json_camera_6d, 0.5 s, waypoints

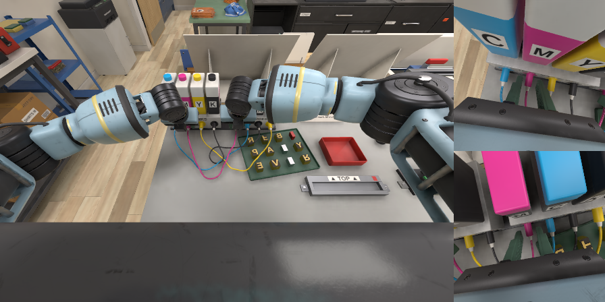R 35 -96 619, 0 22 97, 100 -1 0, 28. L -149 -99 619, 0 12 99, 100 -1 0, 28. Base. Head 0 54. Camera 494, 0 -58 -81
{"right": {"position": [0.035, -0.096, 0.619], "rotation": [-0.007, -0.975, 0.223, 1.000, -0.007, 0.002], "gripper": 0.028}, "left": {"position": [-0.149, -0.099, 0.619], "rotation": [-0.007, -0.993, 0.116, 1.000, -0.006, 0.002], "gripper": 0.028}, "base": [0.000, 0.000, 0.000], "head": [0.000, 0.948]}

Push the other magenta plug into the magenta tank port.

{"right": {"position": [0.050, -0.106, 0.562], "rotation": [-0.007, -0.974, 0.225, 1.000, -0.007, 0.003], "gripper": 0.028}, "left": {"position": [-0.155, -0.101, 0.567], "rotation": [-0.006, -0.993, 0.115, 1.000, -0.006, 0.001], "gripper": 0.028}, "base": [0.000, 0.000, 0.000], "head": [0.000, 0.947]}
